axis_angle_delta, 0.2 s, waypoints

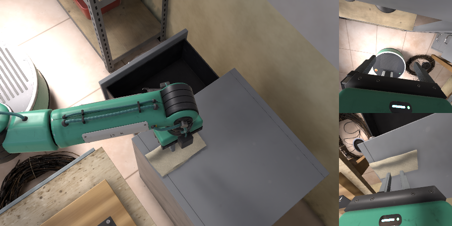R 485 -832 242, -2 -15 -99, 99 -14 0, 26. L 500 -27 385, 0 0 -100, 0 -100 0, 110. Camera 307 -957 1035, 25 25 -94, 80 -60 6

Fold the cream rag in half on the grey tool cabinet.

right position: -0.1 0.3 0.0; rotation: -0.13 -0.01 0.99 6.8
left position: 0.0 0.0 0.0; rotation: -0.64 -0.77 -0.01 0.1
